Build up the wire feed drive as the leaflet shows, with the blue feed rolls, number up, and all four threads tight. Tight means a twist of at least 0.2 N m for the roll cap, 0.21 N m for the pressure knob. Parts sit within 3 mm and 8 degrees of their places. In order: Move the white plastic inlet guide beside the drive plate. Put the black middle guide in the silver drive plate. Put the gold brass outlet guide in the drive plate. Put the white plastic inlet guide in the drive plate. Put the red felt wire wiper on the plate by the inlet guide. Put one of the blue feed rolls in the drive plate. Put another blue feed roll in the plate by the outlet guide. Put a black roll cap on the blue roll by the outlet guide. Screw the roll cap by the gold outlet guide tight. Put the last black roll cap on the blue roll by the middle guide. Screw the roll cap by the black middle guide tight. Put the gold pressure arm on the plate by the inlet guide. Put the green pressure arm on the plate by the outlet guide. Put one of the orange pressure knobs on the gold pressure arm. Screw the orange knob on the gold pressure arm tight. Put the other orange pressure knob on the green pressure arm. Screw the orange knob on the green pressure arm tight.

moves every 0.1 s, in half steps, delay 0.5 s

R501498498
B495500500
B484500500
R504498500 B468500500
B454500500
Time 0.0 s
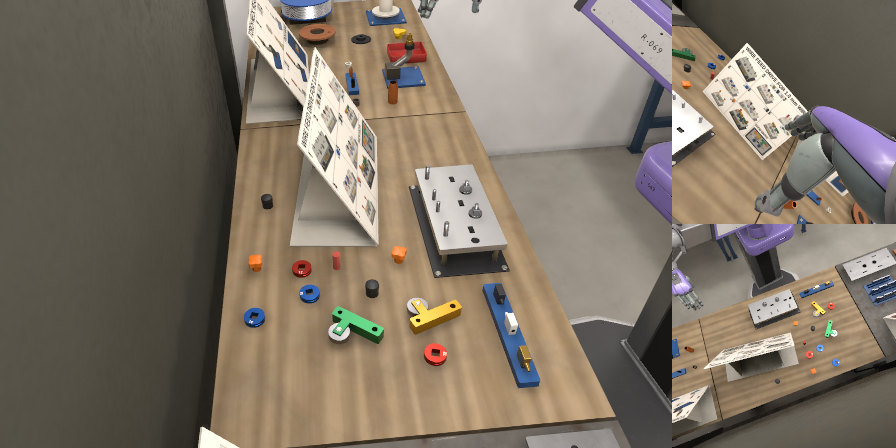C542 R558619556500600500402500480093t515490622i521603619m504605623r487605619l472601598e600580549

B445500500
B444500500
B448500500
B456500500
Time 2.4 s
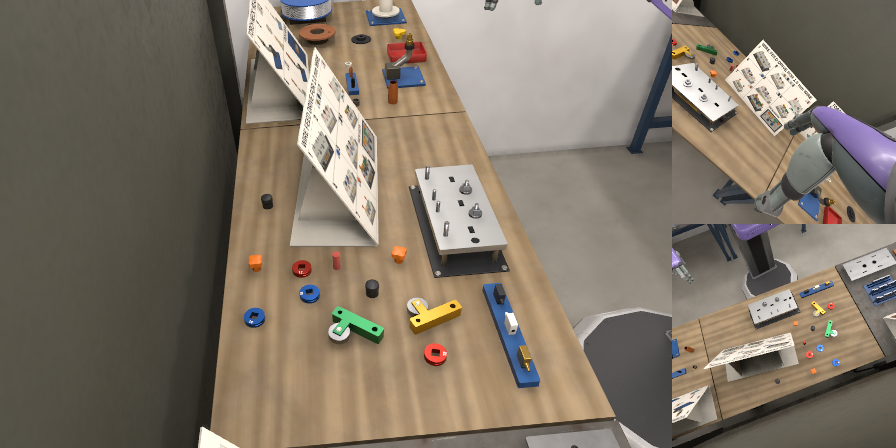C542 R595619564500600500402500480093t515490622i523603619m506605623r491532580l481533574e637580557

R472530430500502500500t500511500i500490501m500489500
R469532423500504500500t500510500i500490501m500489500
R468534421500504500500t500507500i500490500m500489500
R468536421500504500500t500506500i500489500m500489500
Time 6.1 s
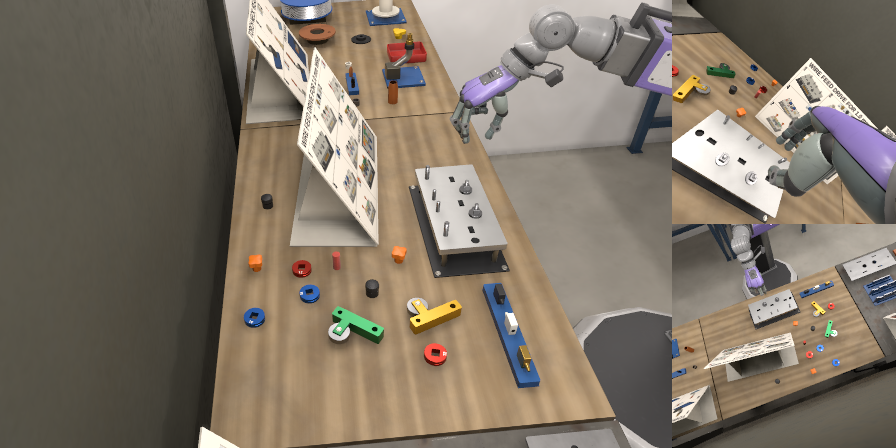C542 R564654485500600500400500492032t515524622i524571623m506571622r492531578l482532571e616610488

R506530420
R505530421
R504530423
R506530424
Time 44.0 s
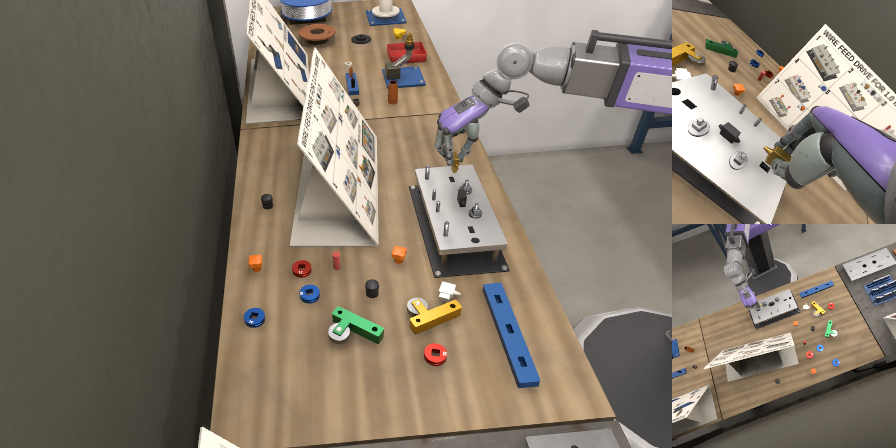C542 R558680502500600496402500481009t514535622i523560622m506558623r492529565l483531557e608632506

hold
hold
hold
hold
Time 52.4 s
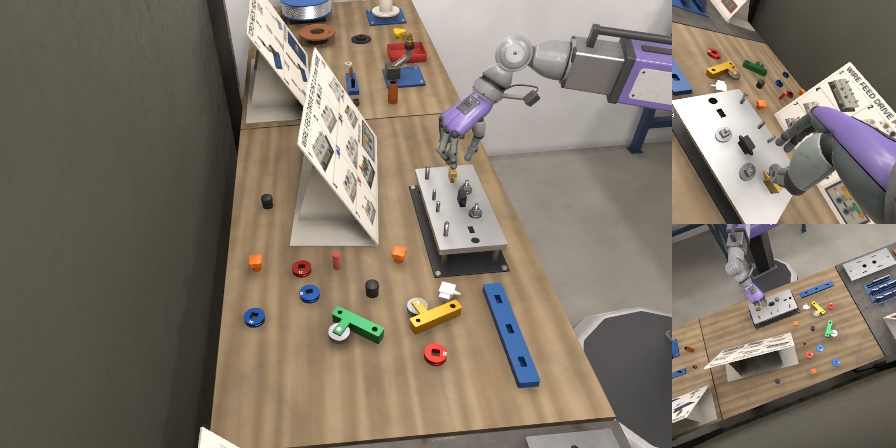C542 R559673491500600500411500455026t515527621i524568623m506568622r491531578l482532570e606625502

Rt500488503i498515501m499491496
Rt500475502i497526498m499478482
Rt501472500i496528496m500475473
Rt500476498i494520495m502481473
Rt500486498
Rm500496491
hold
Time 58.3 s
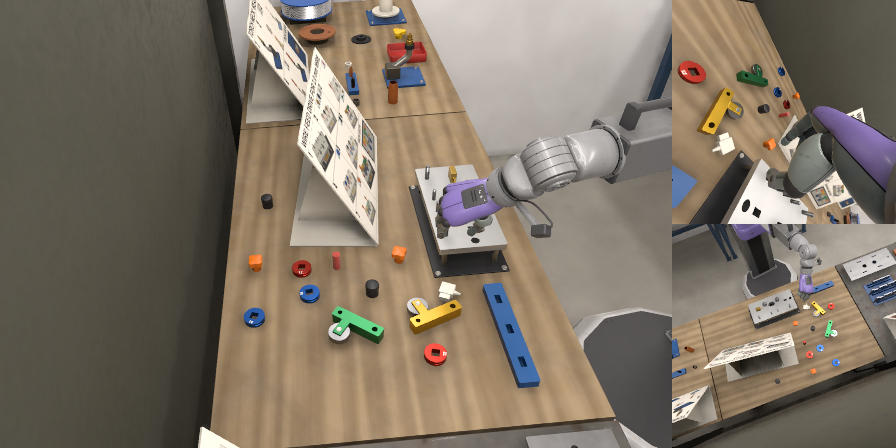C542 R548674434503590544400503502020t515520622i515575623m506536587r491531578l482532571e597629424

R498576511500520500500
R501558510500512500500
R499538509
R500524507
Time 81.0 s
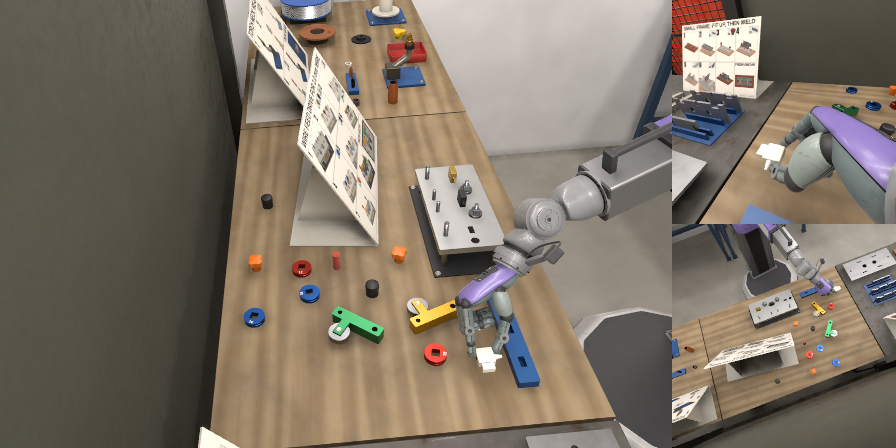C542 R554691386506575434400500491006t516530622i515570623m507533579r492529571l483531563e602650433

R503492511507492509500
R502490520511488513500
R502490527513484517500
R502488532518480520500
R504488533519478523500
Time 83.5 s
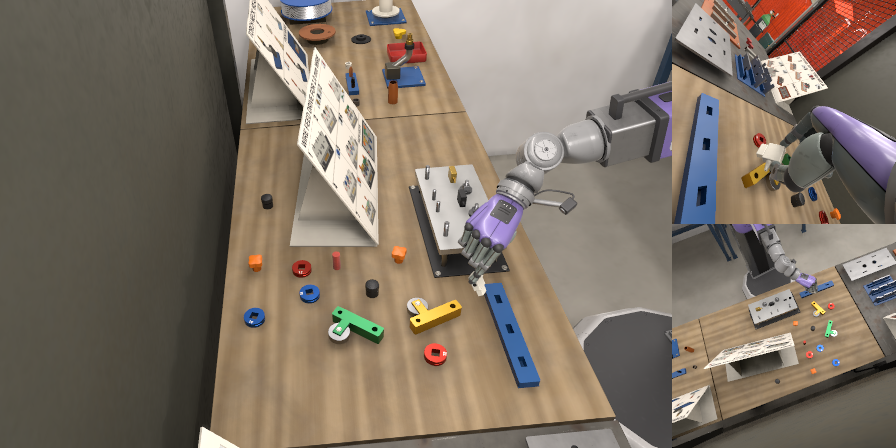C542 R556682421463592487457470415006t516530622i515570623m507533579r492529571l483531563e608638458

R505490538522476525500
R505490538521476524500
R504490540521476524500
R504492540521476524500
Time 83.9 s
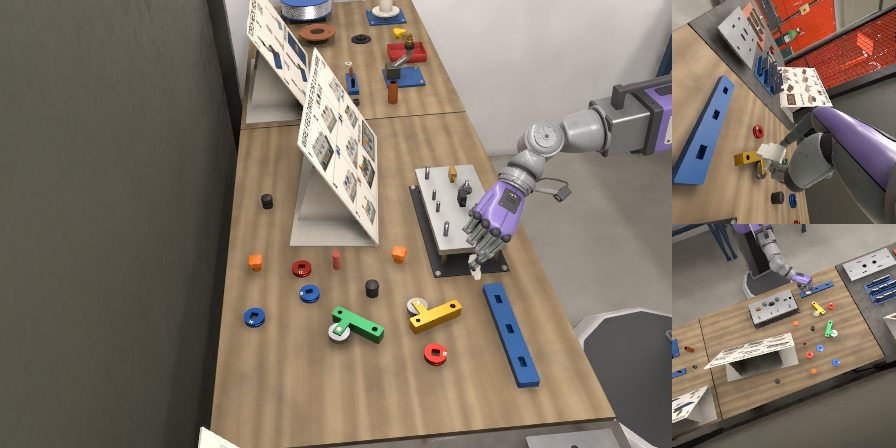C542 R557680428449586493476478405006t516530622i515570623m507533579r492529571l483531563e611637463

R508496549517482519500
R515500560512488514500
R522506573507494509500
R524512577
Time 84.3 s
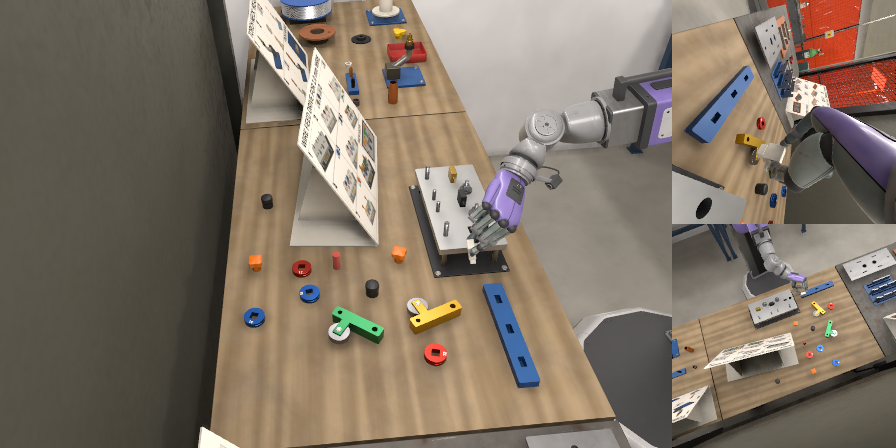C542 R557678435436576495496490401006t516530622i515570623m507533579r492529571l483531563e612636468

R523516572
R519518558t501505499i500495499m500500499r499500498
R512520538501500498500t501507499i500493499m500500498r500500497l500500499
R507520523i501494499
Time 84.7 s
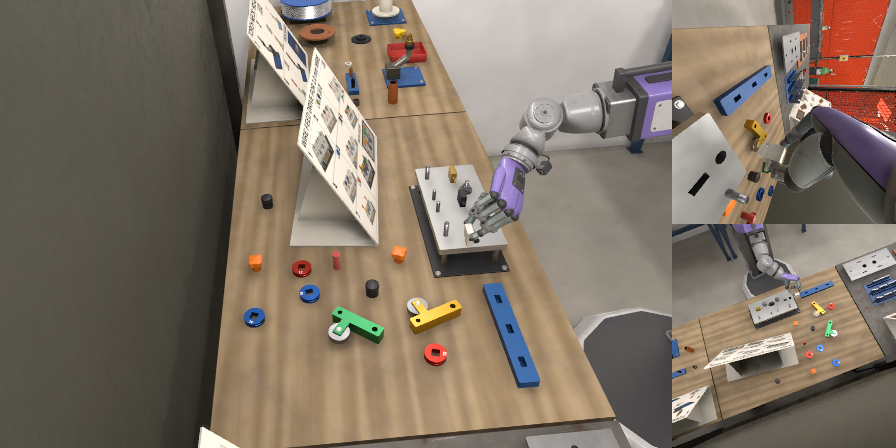C542 R559677446427568495508501400006t516530622i515570623m507533579r492529571l483531563e616636477

Rt501506499i501495499r500500498
R502504504l501500501
Rt500505499m500500501
hold
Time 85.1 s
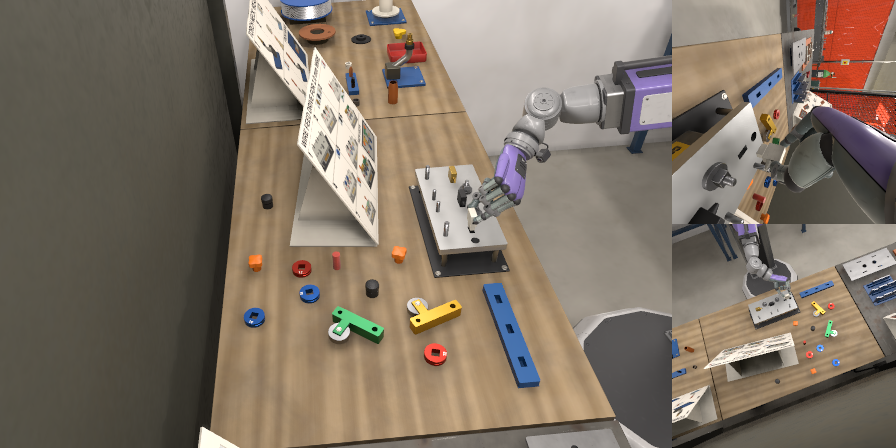C542 R563680459426567495509501400006t516530622i515569623m507533578r492529571l483531563e619639487

R500498500
hold
hold
hold
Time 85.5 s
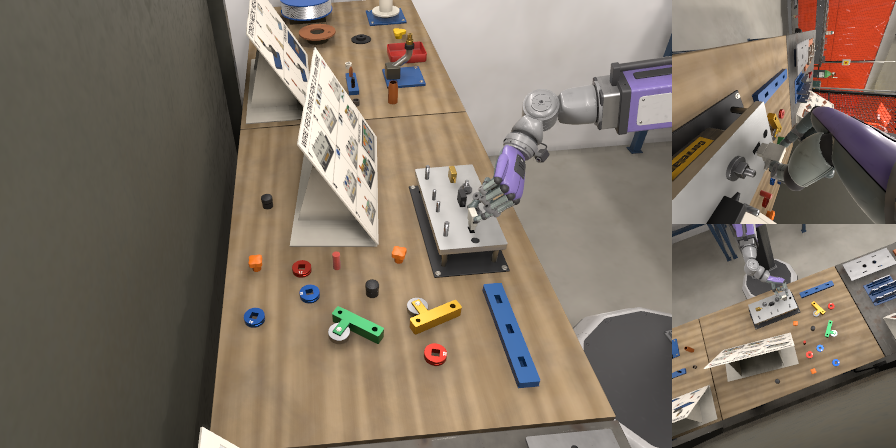C542 R563683461427568495509502400006t516531622i515570623m507533577r492529570l483531562e619640488

hold
R503500499501502503500
R504502498502502504500
R504502498504502505500
R501502498502502504500
R501504498502502504500
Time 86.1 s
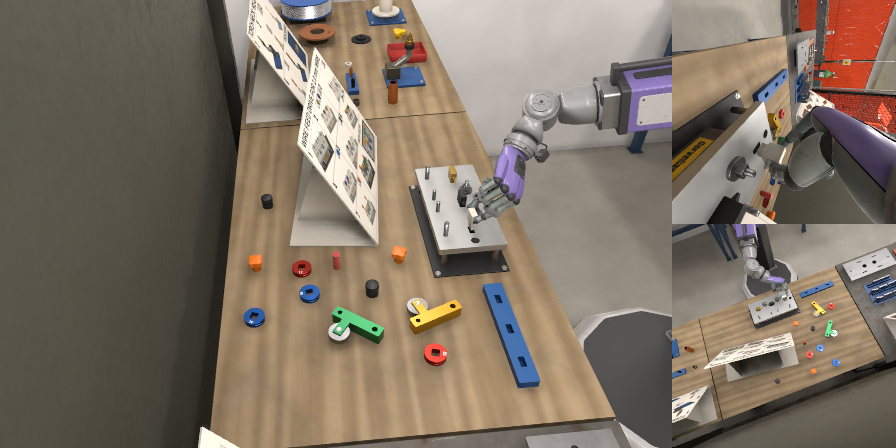C542 R563683461427568495509502400006t516530623i515569623m507533578r492529570l483531562e619640487

R500504500
R500502500501500503500
hold
hold
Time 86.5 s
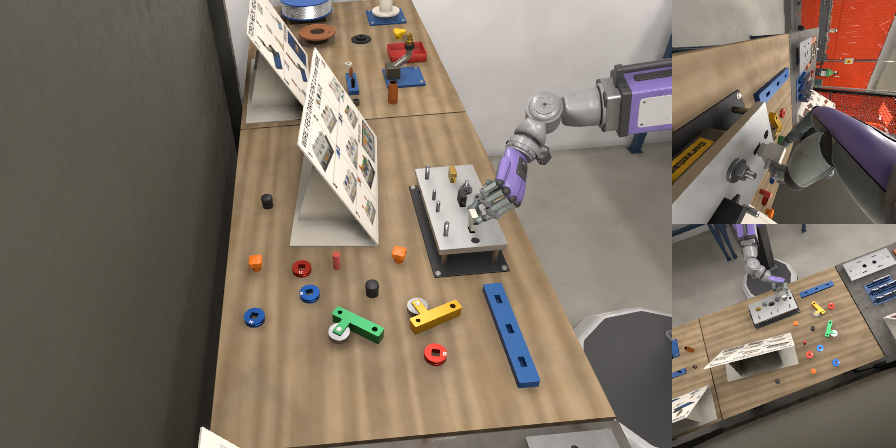C542 R563683460425566497507504400006t516530623i515569623m507533578r492529570l483531562e621641486

hold
hold
hold
hold
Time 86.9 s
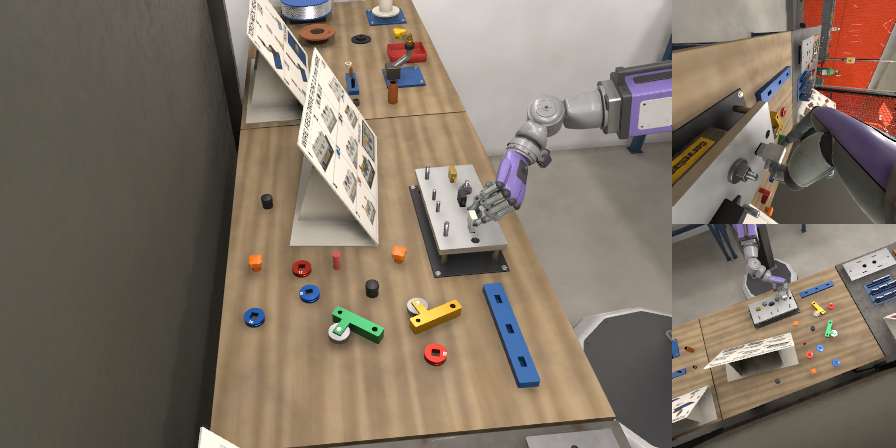C542 R563684460424565498507505400006t516530623i515569623m507533578r492529570l483531562e621642486

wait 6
R501498503501500498500
R501498503500500496500
hold
R499498502499500497500
hold
hold
hold
hold
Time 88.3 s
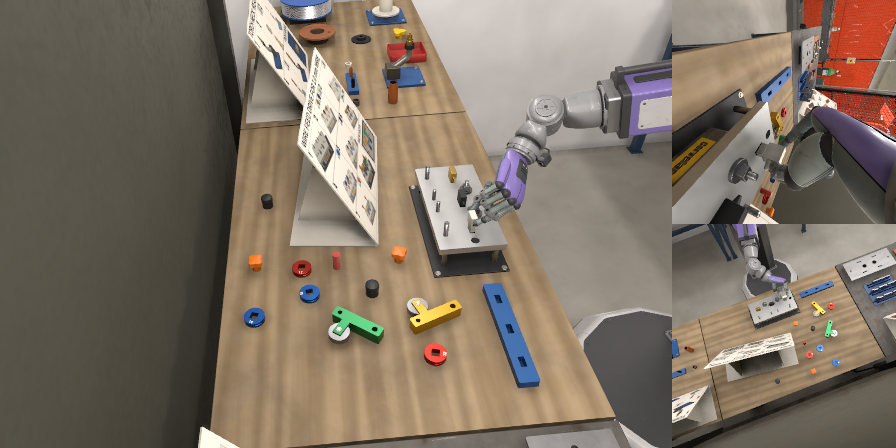C542 R563684460425566498507505400006t516530623i515569623m507533578r492529570l483531562e621641486

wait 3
R502500501
R502502501
hold
R499502502
R501502503
R502502501
R502504501
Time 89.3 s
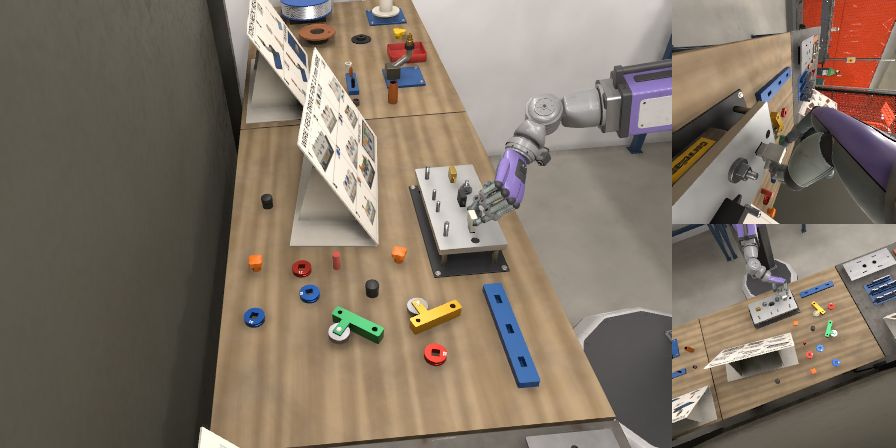C542 R563684460425567498507505400006t516530623i515569623m507533578r492529570l483531562e620641486

R500504500
R500504500
R502504501
R502504501
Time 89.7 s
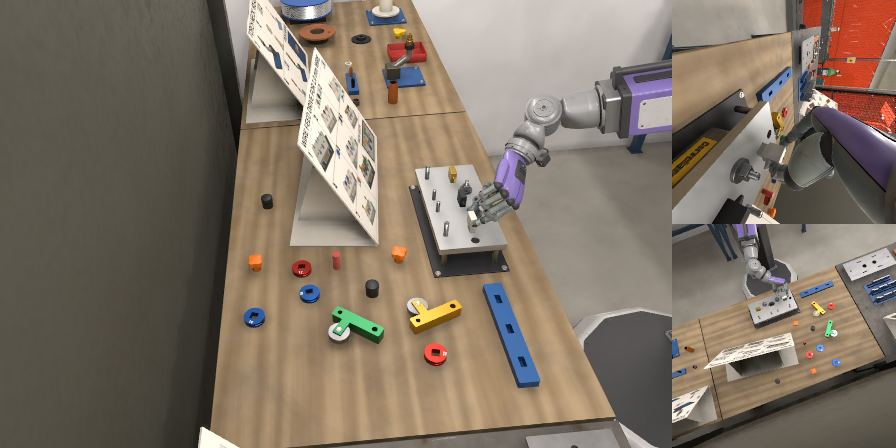C542 R563685460425567498507505400006t516530623i515570623m507534578r492529570l483531562e620642486

R502504501
hold
R500504500t501506498r499500500
hold
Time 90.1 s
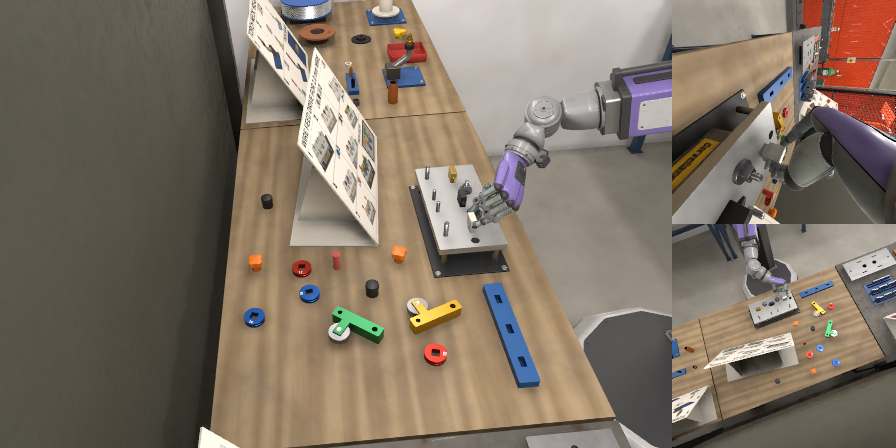C542 R563686460425567498507505400006t516530623i515570623m507534578r492529570l483531562e620643486

R500504500
hold
R502500501
hold
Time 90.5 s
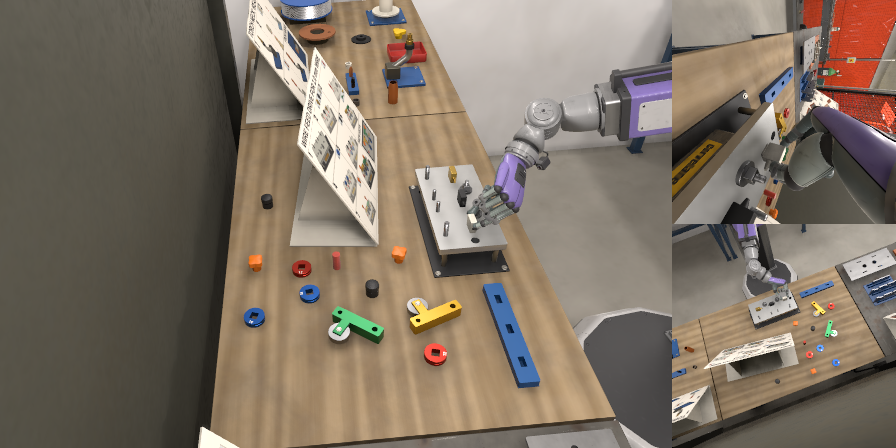C542 R563687460425567498507505400006t516530623i515570623m507534578r492529570l483531562e620643486

hold
hold
hold
R500500500
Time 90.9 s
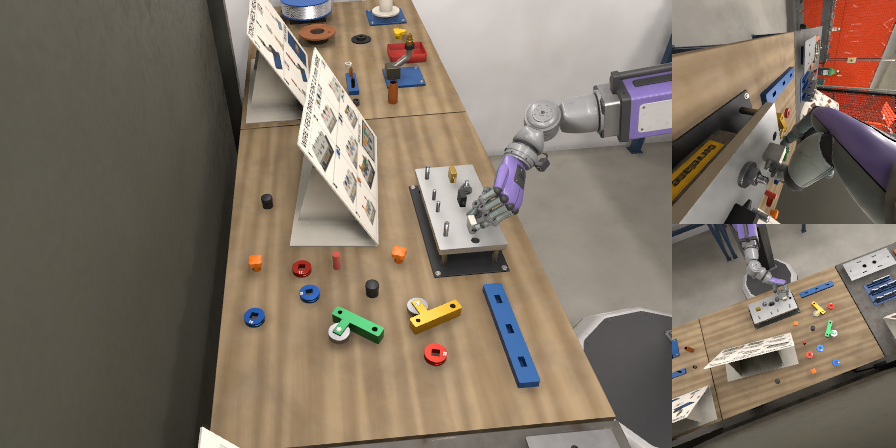C542 R563687460425567498507505400006t516531622i515570623m507534578r492529570l483531563e620644486

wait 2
Rt500503499i500497500l500500501
Rt500501500i500501500l500500499
Rt500499500l501500500
Ri500501500l501500500
R500500500t500499500i500501500
Rt500499500i500501500
Rt500498500i500501500
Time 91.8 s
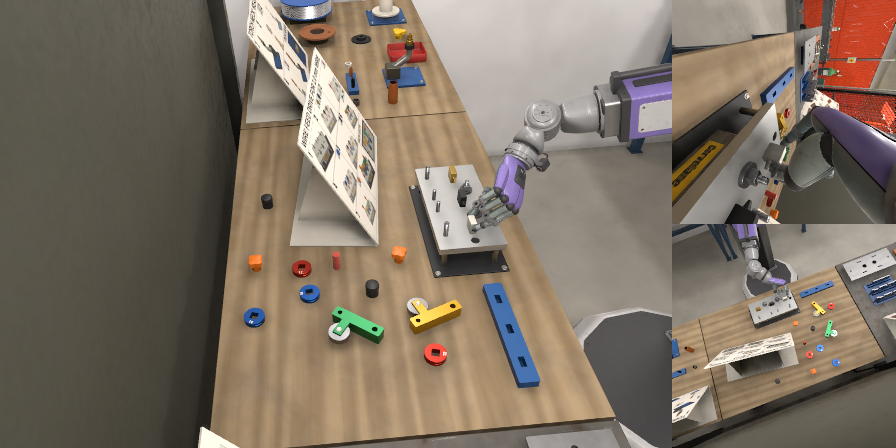C542 R563687460425567498507505400006t516530622i515570623m507534578r491529570l482531563e620644486

Ri500500499
Rt500498500i500499500m500501502r500500502l500500502
Rt500496499i500500501m500501503r500501503l500500504
Rm500501503r500500504l501500504
Rt500498500i500499500m500501503r500501503l501501504
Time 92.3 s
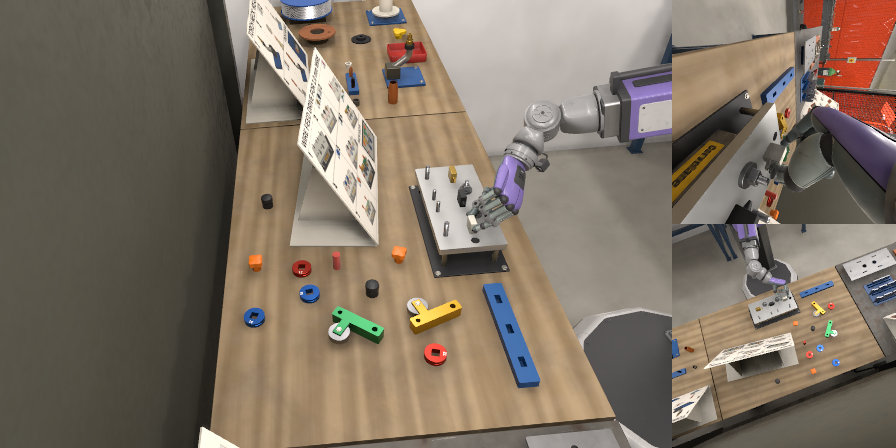C542 R563688460425567498507505400009t516528622i515572623m507534578r491529570l482531562e620644486

Ri500499500m500501503r500501503
Rm500501503r500501502l500501502
R496488500m499501503r500501502l500501502
R488476500m499501503l500501502
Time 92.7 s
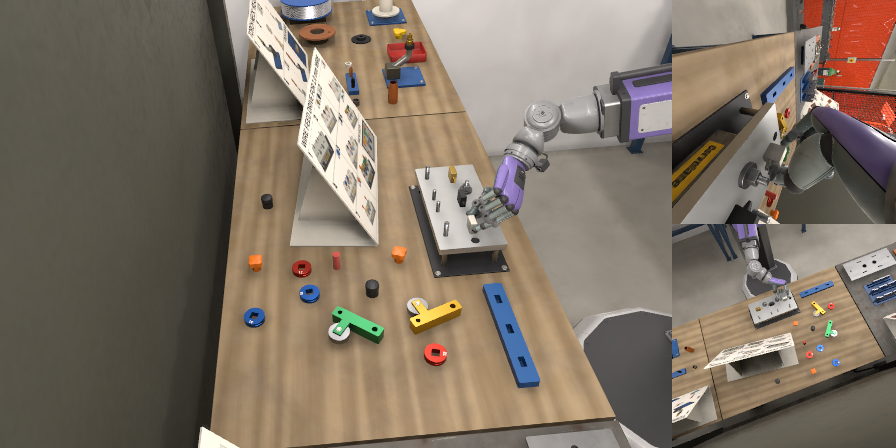C542 R563688460425567498507505400013t515525622i515572623m507534580r491530573l482530565e620644486

R478464498l500501502
R465460496l500501502
R451458492500502500500
R443464487498506499500
R448478485495516497500
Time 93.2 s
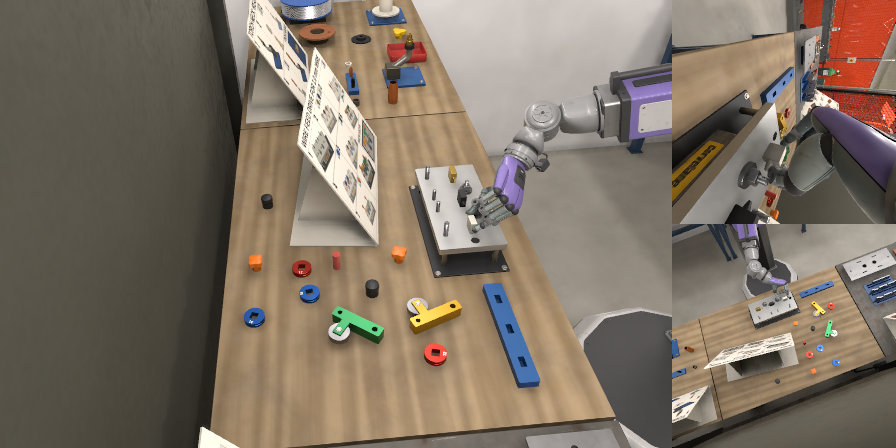C542 R563686460425567498507505400014t515524622i515571623m506536585r491531578l482532569e619642486

R456492488491528495500
R465500488488536493500
R468502488489538491500
R469502489489538491500
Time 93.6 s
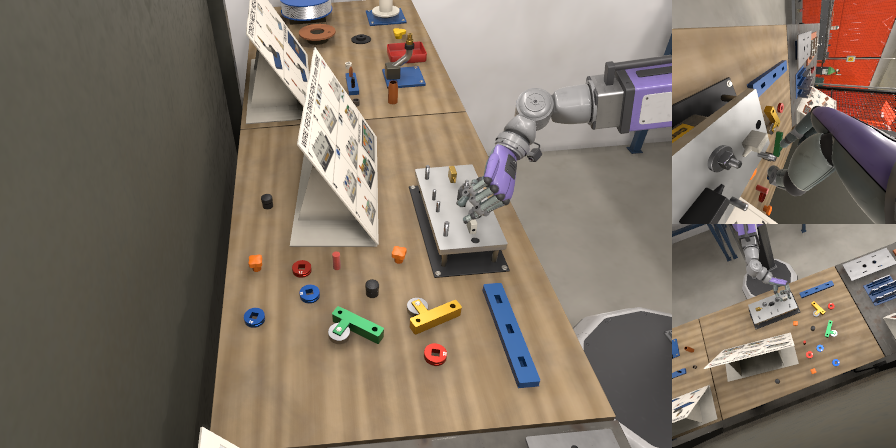C542 R555679459426567499506505400015t515524622i515571623m506536586r491532578l482532570e611636484

R468500490489538491500
R467500489488538493500
R465500488488538493500
R467502489489538491500
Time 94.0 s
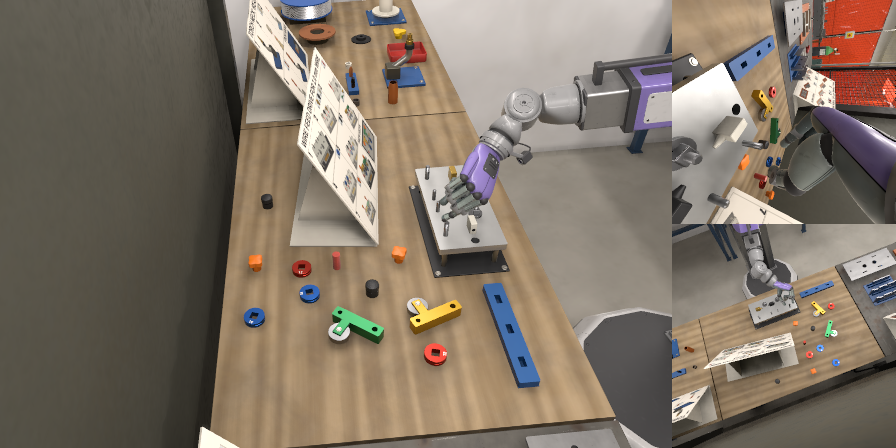C542 R546677456430571508487499401015t515524622i515571623m506536586r491532578l482532570e606636478

R467502492489538491500
R467504492489538491500
R466504491489538491500t500501500i500499500
R466504491489538491500
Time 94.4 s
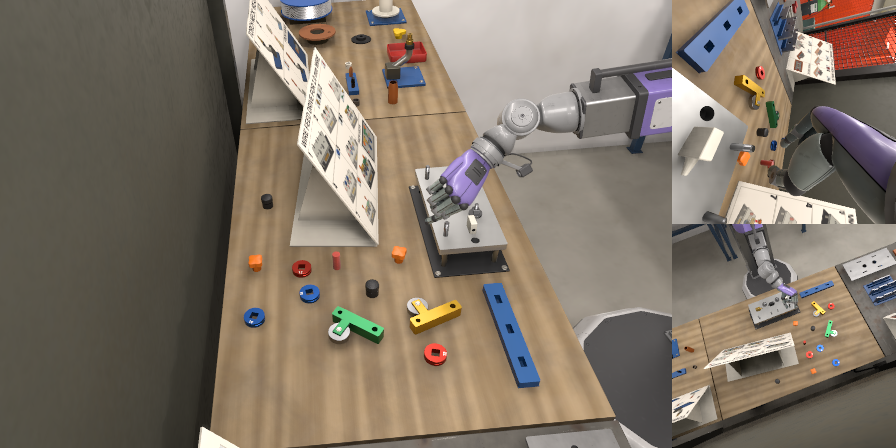C542 R539678454438576520462493408015t515524622i515571623m506536586r491532578l482532570e602636471

R466502491489538491500
R467502489489538491500
R467500489489538491500
R467500492489538491500
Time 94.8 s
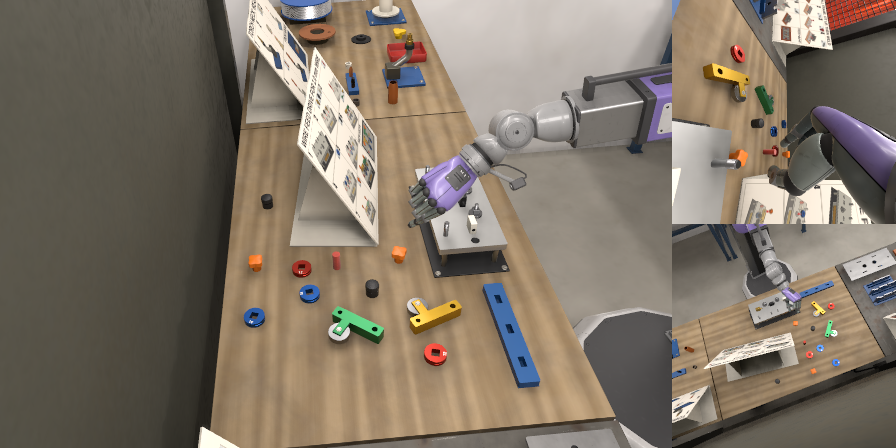C542 R532679453450582528439490422015t515524622i515571623m506536586r491532578l482532570e596635464

R467502492489538491500
R466502494489538491500
R465502493489538491500
R465502493489538491500
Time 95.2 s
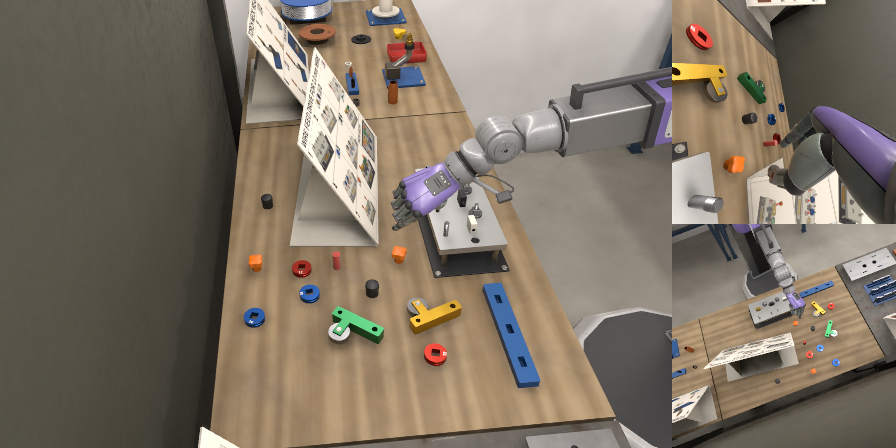C542 R526680450464587533420489441013t515525622i515570623m506536586r491532578l482532570e588635456

R466502494489536491500
R465502496489536491500
R464502495489536491500
R460510497491532492500
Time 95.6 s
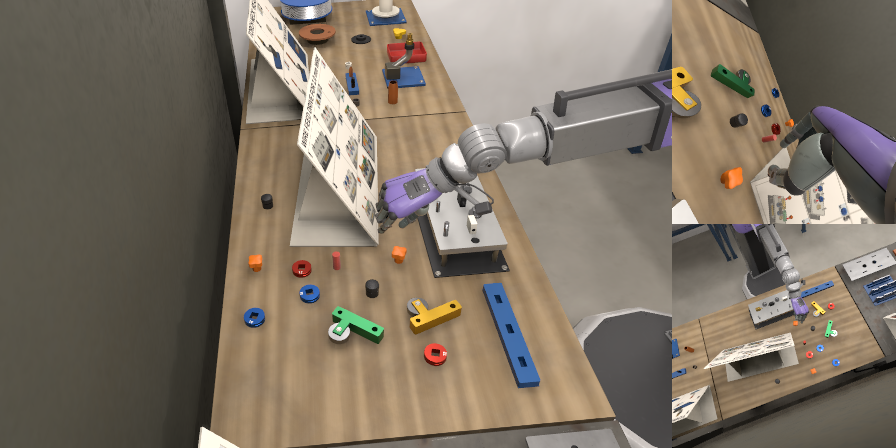C542 R519681449479592533407491465013t515525622i515570623m506536586r491532578l482532570e578633449

R457520502494526494500
R447534508
R440542511498506499500
R442544515
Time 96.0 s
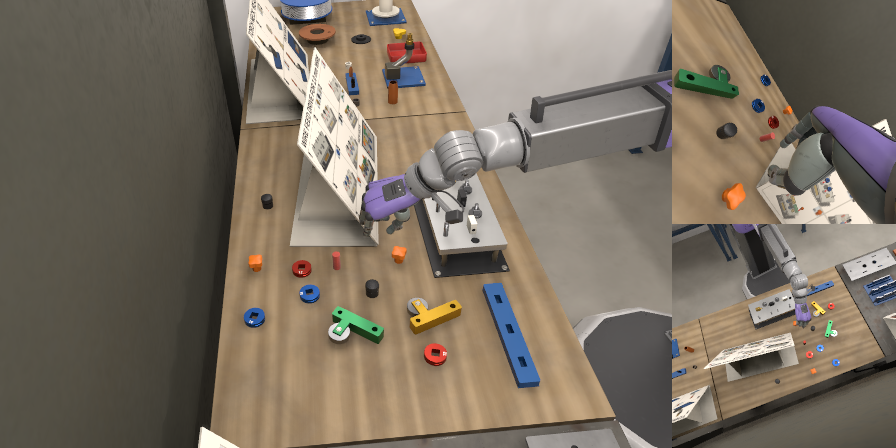C542 R512682447493595530401496490013t515525622i515570623m506536586r491532578l482532570e566632444

R453538516
R467526513
R479516508
R491508504
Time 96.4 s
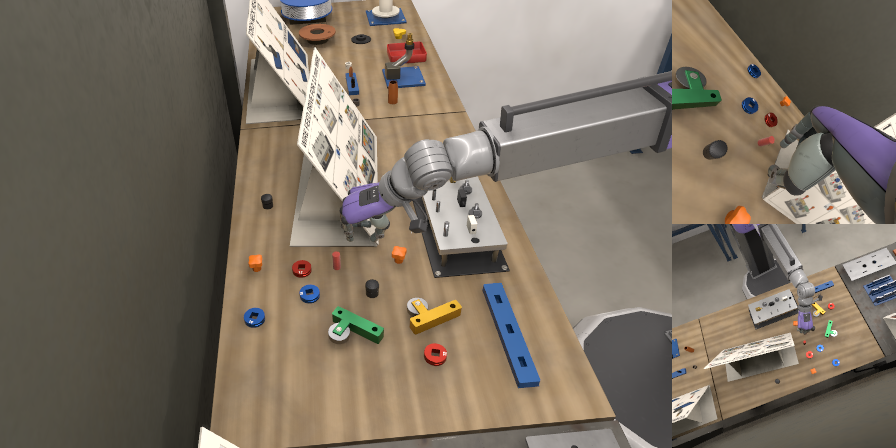C542 R503688448501596526400500506013t515525622i515570623m506536586r491532578l482532570e553637442

hold
hold
hold
hold
